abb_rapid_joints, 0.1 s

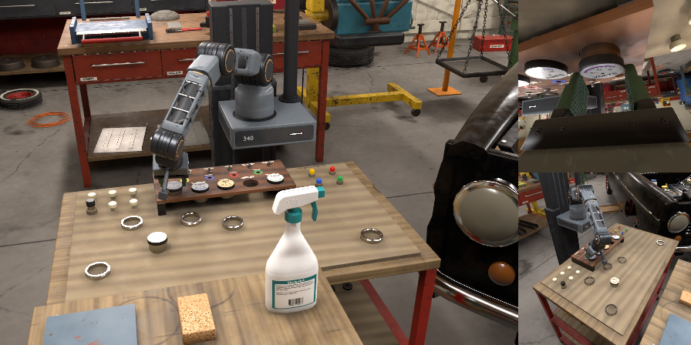R joints 35 63 59 -15 89 -22, 450 -328 99, -55 7 -83, -14 -99 0, 51. Torso joints 528. Base. Camera 1905 -407 845, -87 20 -45, 23 97 0
MoveAbsJ [34.7,63.1,58.6,-14.7,89.1,-22.3], vmax, fine, tool0;
g_MoveTo 50.8;
Set_torso [528.1];
Set_base [0.0,0.0,0.0];

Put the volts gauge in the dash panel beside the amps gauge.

MoveAbsJ [34.7,63.7,58.5,-14.7,88.6,-22.2], vmax, fine, tool0;
g_MoveTo 37.9;
Set_base [0.2,0.0,0.0];
